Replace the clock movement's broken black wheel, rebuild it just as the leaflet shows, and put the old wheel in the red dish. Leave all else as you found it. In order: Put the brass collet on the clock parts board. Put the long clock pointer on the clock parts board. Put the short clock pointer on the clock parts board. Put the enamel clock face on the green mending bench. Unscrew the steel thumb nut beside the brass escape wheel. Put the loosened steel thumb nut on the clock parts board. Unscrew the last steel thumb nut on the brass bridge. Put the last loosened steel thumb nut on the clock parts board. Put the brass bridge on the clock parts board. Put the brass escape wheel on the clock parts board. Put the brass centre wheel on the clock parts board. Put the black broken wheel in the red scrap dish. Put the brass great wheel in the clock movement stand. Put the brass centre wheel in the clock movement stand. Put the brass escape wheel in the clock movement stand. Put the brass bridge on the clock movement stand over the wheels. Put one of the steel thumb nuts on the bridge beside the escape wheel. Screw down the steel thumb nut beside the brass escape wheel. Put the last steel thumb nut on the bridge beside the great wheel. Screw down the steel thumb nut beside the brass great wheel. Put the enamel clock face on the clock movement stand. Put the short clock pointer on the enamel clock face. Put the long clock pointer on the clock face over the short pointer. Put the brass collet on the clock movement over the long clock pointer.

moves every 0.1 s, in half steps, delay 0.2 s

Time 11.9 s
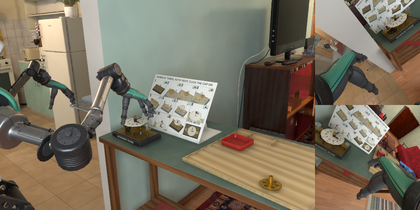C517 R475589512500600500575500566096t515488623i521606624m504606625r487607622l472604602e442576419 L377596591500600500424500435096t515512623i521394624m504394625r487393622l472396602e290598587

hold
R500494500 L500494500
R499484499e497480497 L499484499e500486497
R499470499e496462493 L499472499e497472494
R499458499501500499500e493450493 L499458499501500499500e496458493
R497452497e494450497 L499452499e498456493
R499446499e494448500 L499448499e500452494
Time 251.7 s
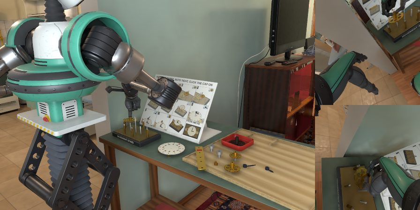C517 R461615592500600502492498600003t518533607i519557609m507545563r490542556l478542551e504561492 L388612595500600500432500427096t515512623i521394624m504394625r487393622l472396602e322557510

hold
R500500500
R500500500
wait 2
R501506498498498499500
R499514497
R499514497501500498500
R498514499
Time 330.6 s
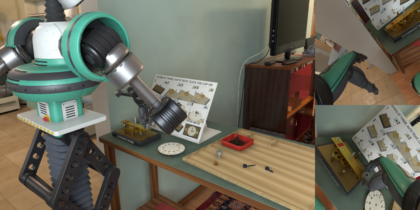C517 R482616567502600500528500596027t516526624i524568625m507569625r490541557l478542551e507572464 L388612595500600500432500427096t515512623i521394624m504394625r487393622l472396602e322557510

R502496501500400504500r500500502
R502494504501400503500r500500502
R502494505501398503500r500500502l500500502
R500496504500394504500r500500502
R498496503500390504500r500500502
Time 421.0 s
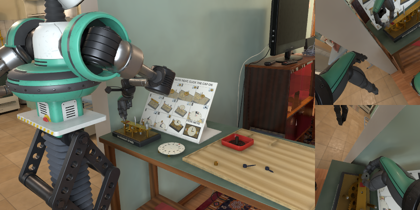C517 R451616599501600501460500592017t515530624i525561625m506563625r490540559l479540553e501553503 L388612595500600500432500427096t515512623i521394624m504394625r487393622l472396602e322557510

R501500498500538500500i498493498r500501499l500501499
R499500497500564500500t502511497
R499500497500588500500r500502499
R498500499503586499500i498492497m500493497
R498498499503566499500t503513497i498491497m500492497
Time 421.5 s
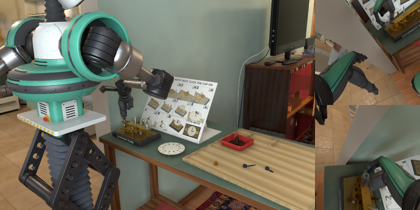C517 R451616599500600500495500600017t515530624i524561626m506563625r490541556l478542551e499556502 L388612595500600500432500427096t515512623i521394624m504394625r487393622l472396602e322557510

R499498497501540498500t503515496i498490497m499491497
hold
Rt502514496m500492497
hold
Ri498491497
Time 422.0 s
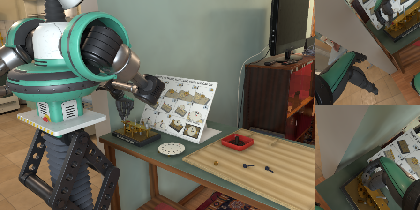C517 R451616599501600501537498593016t515531624i524561626m506562626r490543556l478542551e490561504 L388612595500600500432500427096t515512623i521394624m504394625r487393622l472396602e322557510

Rt501506499i499496499m499496499
R498500499500496500500t500499500i500501500m499500500
R499500497500490500500m499501500
R501500498498482499500t500499500i500502500m500502500
R500500500497466501500t500498500i500502500m500502500
R500500500499450502500t500496500i500503500m500504500
R503500499500442500500t500493500i500508499m500507499r500500503l501498502
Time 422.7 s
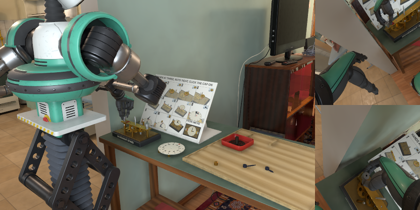C517 R451616599501600501530499596020t515529624i524564626m506565626r490543556l478542551e492560503 L388612595500600500432500427096t515512623i521394624m504394625r487393622l472396602e322557510

R503500499500440500500t500495500r500499504l501497503e531474497
R502498501499440502500r500498507l500498505
R503498502499440502500t500499500m501501500r500499504
R502498501499440502500r499500503l500500502
R502498501499438502500t500502500m500499500r500499504l501500504
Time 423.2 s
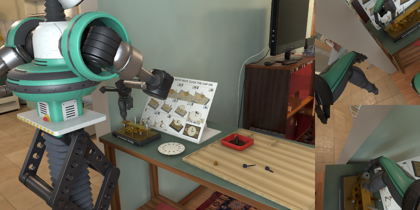C517 R451616598501600501478500598034t515523624i524572625m506572625r490541561l479539554e499555502 L388611595500600500432500427096t515512623i521394624m504394625r487393622l472396602e322557510

R500498500499438502500t500505500i500496500m500495500
R501498503501440503500
R502498501499440502500t500504500i500496500m500495500
R500500500500440500500t500504500i500496500m500495500e462488534
R498498499500448500500i500496500m500495500
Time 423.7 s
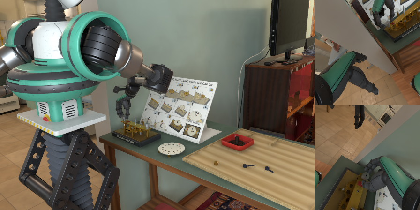C517 R451616599501600501429500571027t515526624i524569625m506568625r490540566l479539560e498552506 L388612595500600500432500427096t515512623i521394624m504394625r487393622l472396602e322557510

R500498500500464500500t500504500i500496500m500495500e471484527
R502500501500494500500t500504500i500496500m500501500
R503500499501526498500t500499500i500496500
R501502498501556498500t499502499i499500500m500497499
R501502498500574500500t500508498i499497499m500493498r500501498l500500499e547512462
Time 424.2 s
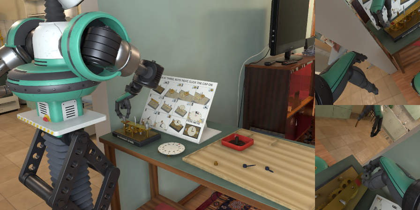C517 R451616599501600501409500541019t516530625i524564625m506564626r490540566l479539560e491549512 L387612595500600500432500427096t515512623i521394624m504394625r487393622l472396602e322557510

R501500498502578501500t501515496i498494498m500491497r500500497l500500497e532526460
R500500500502568501500t502517495i498491497m499490496
R499498502502552501500t502515495r500500497l501500497
R499498502502530501500r500500497l501501497
Rm500492497r500500497
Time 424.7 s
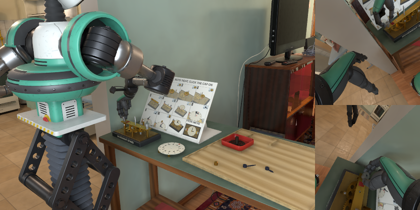C517 R451616599501600501449500586016t515532624i524564625m506563625r491540564l479539557e500553503 L387612595500600500432500427096t515512623i521394624m504394625r487393622l472396602e322557510

Rt501516495r500500497l500500498
Rr500500497l500500498
hold
R500498500498508499500r499501498l500501498
R500500500498528499500
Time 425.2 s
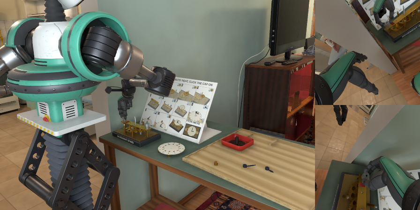C517 R451616599500600501460499592016t515532624i524563625m506562625r491540559l479540554e501554502 L388612595500600500432500427096t515512623i521394624m504394625r487393622l472396602e322557510

R498500499500554500500
R498500499503582499500r500501499l500501499
R500498500503590499500
R500498500501574498500e461514517
R500498500501550498500r500501499e476492523
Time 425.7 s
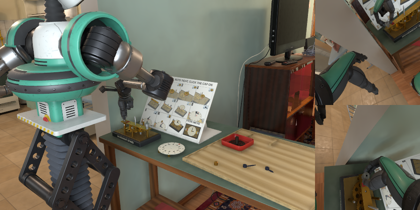C517 R451616599500600501497499600016t514532624i524563625m506562625r490541557l479541552e497558502 L388612595500600500432500427096t515512623i521394624m504394625r487393622l472396602e322557510

R500498500501524498500t502514496i499493498
Rt502512496i499494498m500493497r500502499
Rt502512497i499495499
hold
Rt501507498i499497499m500496498
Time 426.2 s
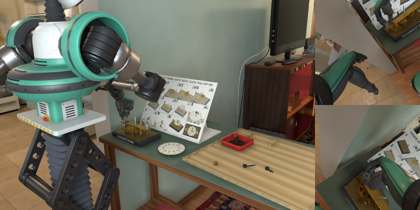C517 R451616599501600501536498593016t514531624i524563625m506562625r490542556l478541551e491559505 L387612595500600500432500427096t515512623i521394624m504394625r487393622l472396602e322557510

R501498498500498500500t500501500i500499500m500499500r500499500
R501498498500494500500t500499500i500501500m500501500
R500500500500486500500t500499500i500501500m500501500
R500500500500474500500t500498500i500502500m500502500
R501500498499458502500t500498500i500503500m500503500
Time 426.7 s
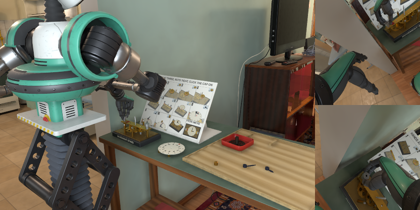C517 R451616599501600501533499594019t514530624i524564625m506564626r490542556l478541551e492559505 L387612595500600500432500427096t515512623i521394624m504394625r487393622l472396602e322557510

R503500499497444501500t500493500i500507500m500509500r500499502l500499501
R502500501500440500500t501493500i500505500m500508499r500499503l500499503e534474496
R502500501500440500500t501495500m500504500r500499507l501497504
R503500499499440502500i500501500r500499506l501499505
R500498500499440502500
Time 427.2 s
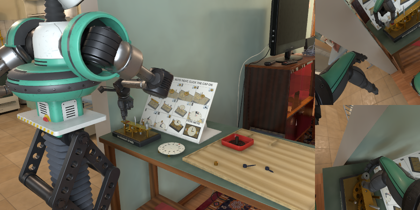C517 R451616599501600501488499599034t514523624i524571625m506572625r490541558l478540553e499555503 L388612595500600500432500427096t515512623i521394624m504394625r487393622l472396602e322557510

R502498501499440502500m501500500r500500502l500500502
R502498501499438502500t500506500i500495500m501495500r500500503l500500503
R500498500499438502500m500494500
R499498502499440502500i500494500m500494500
R500500500500440500500t500505500i500494500m500494500
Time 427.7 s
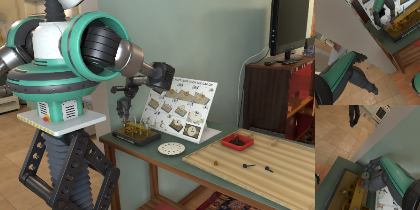C517 R451616599501600501436500577029t515525624i524569626m507569626r491540565l479539559e501550505 L388612595500600500432500427096t515512623i521394624m504394625r487393622l472396602e322557510

R500500500500444500500t500504500i500494500m500494500
R500500500500456500500t500504500i500499500m500494500
Rt500502499i499497499m500498499
R503500499498514499500t501509498i499494498m500497498r500500498l500500499
R504500498499544497500t501513496i499492498m500495497r500500497l500500497
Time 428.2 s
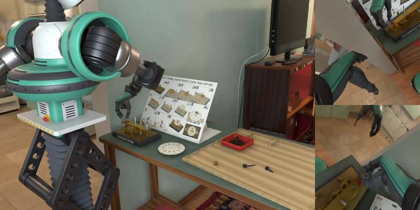C517 R451616599500600501408500540018t515529625i524564626m506561626r491540566l479539560e491549512 L387612595500600500432500427096t515512623i521394624m504394625r487393622l472396602e322557510

R502500497501566498500l501500497
R499502497502578501500t502512496i498492498m499493497r499500497e544512463
R499500497502574501500t504513496i498491497m499492496r499500497l501501498e527520469
R500498500502562501500t505515495i498491497m499491496r500500497l500500498
R500500500503540499500r500500497l500500498
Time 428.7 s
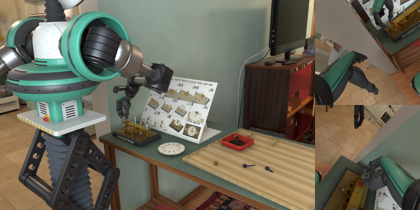C517 R451616599501600500439500579016t512531624i524563626m506563625r490540562l479539556e499551506 L388612595500600500432500427096t515512623i521394624m504394625r487393622l472396602e322557510

R500498500503518499500t506515495r500501497l500500498
Rl500501498
hold
Rt507515496m500492497r500500498l500500498
R500498500500498500500t503507499i499496499m500496499r500500499l500500499
R500498500500496500500t499500500i500501500m500501500r500500501l500500501
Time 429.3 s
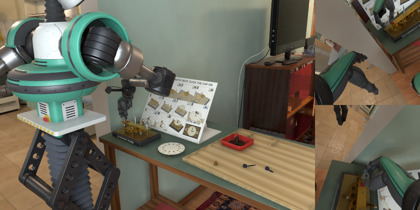C517 R451616599501600501460499592015t512531623i524562625m506562625r490541558l478540553e501554502 L388612595500600500432500427096t515512623i521394624m504394625r487393622l472396602e322557510

R500500500498490499500t500499500
R500500500498480499500t500499500i500502500m500502500r500500501
R501500498500472500500t501498500i500502500m500502500
R500498500500466500500t500497500i500503500m500503500
R502498501500474500500t502493500i500508500m500507500r500500502l500500502
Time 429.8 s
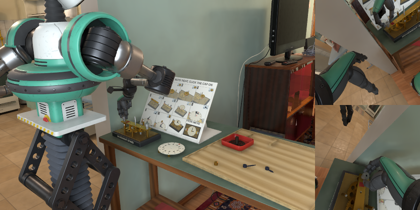C517 R451616599501600501450500586020t511529624i524564626m506564625r490541559l478540553e500553503 L388612595500600500432500427096t515512623i521394624m504394625r487393622l472396602e322557510

R500496500l500500503
R501498498499498502500t503496500i499504500
Rr500500502
R500500500l500500502
Ri500499500m500499500r500499505l501499504
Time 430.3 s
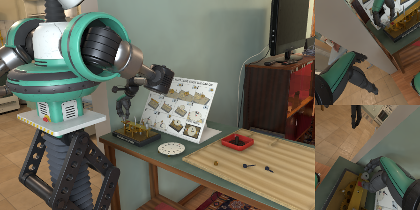C517 R451615599501600501438500578034t514522624i524572626m506571625r490541561l478540556e500552504 L388612595500600500432500427096t515512623i521394624m504394625r487393622l472396602e322557510

Rt500504501i500494500m500495500l501499503
hold
Rt500504500i500494500m500495500
Rt500506500i500494500m500495500
Rt500506500i500494500m500495500
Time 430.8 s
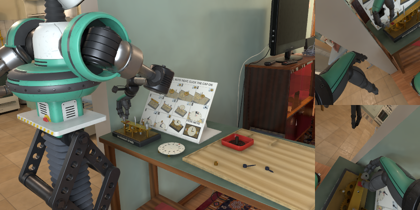C517 R451615599501600501438500578026t515525625i523567626m506567626r490540566l479539560e500552504 L388612595500600500432500427096t515512623i521394624m504394625r487393622l472396602e322557510

Rt500505500i500499500m500495500
Rt500500499m500494499
Rt501508497i499494498m500497498
Rt502518494i499488496m500493496r500500497l500500497
Rt502523492i498486495m500491495l501500497
R501498498500510500500t502521493i498488496m500491496r500500497
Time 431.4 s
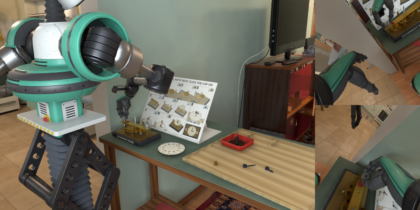C517 R451615599501600501438500578017t515530624i524563626m506562625r490540566l479539560e499552505 L387612595500600500432500427096t515512623i521394624m504394625r487393622l472396602e322557510

R501498498500524500500t502520494r500500497l501501498
R501498498501532498500l500500498
R501498498501534498500t504522493i498486496m499490496r500500497l500500498
R500498500500534500500t505519494i498488497m499490496r500500497l500500498e502500497
R502500501500534500500t507520493i497488496m499489495l500501498
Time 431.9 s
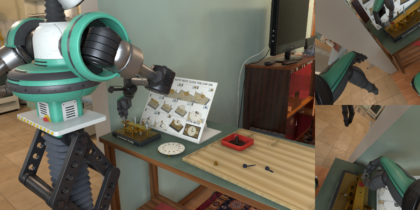C517 R451615599501600501452500588015t512532624i524562625m507562625r490540561l479540555e501552503 L387612595500600500432500427096t515512623i521394624m504394625r487393622l472396602e322557510

R502500501500536500500t508523491i497487495m499488494r500501498l500501498
R502498501500536500500t509526490i497486495m499486494l500501498
R502498501501526498500t510528489i497485495r500501498
R502498501501512498500r499501499
Rr499501499l500501499
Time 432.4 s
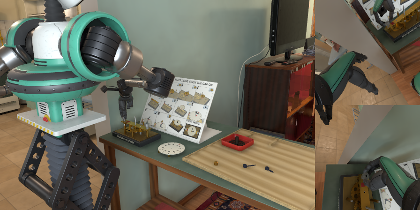C517 R451615599501600500482500598014t511532624i525561626m505562625r491541558l478541552e500554502 L387612595500600500432500427096t515512623i521394624m504394625r487393622l472396602e322557510

hold
hold
R500498500500508500500t512528489i496485494r500502499
R500498500500522500500
R500498500502528501500
R500498500502530501500
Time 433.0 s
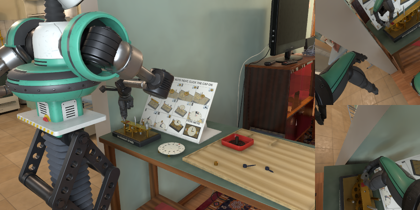C517 R451615599501600501489499599014t511532624i524561626m505561625r490543556l478542551e499555502 L387612595500600500432500427096t515512623i521394624m504394625r487393622l472396602e322557510

R500498500500532500500
R500498500500532500500
R498500499501530498500t513528488i497483493m501491495e483504509
R500498500499530497500
R500498500498522499500t515528488m500490495
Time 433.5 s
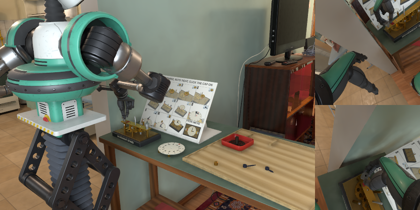C517 R451615599500600501517499598013t510532624i524562626m505559624r490543556l478542551e495559502 L388612595500600500432500427096t515512623i521394624m504394625r487393622l472396602e322557510

R497498501500512500500
Rt516528488i495483493
hold
Rt518528488
R499498502500508500500
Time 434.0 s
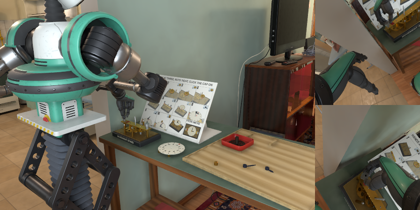C517 R451615599501600501530498595013t510533623i525561626m506559624r490543556l478542551e493559504 L388611595500600500432500427096t515512623i521394624m504394625r487393622l472396602e322557510

R499498502500518500500
R499498502500524500500
R499498502500526500500
R499498502500528500500
R499498502500528500500
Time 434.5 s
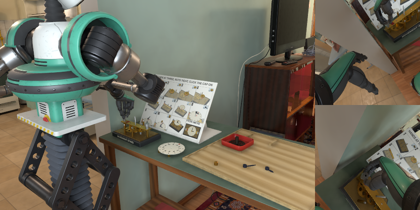C517 R451615599501600501541499591013t510532624i524562626m505559624r490543556l478542551e490560504 L388611595500600500432500427096t515512623i521394624m504394625r487393622l472396602e322557510

R500498500500528500500
R502498501500528500500e482492515
R503498499500520500500
hold
hold
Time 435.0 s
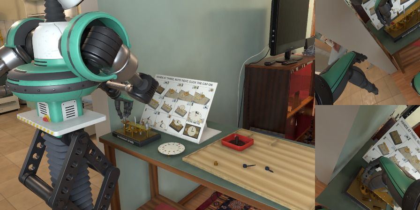C517 R451615599501600501561499579015t517531624i524561625m505561625r490543556l478542551e485560507 L387612595500600500432500427096t515512623i521394624m504394625r487393622l472396602e322557510

Rt508521493i497488496m500491497
R504496500t503506498i499496499m500497499
Rt500499500i500501500m500501500
R503492499t501499500i500501500m500502500
R500478500500502500500t501500500i500502500m500503500
R500462500t501499500i500502500m500503500e514476512
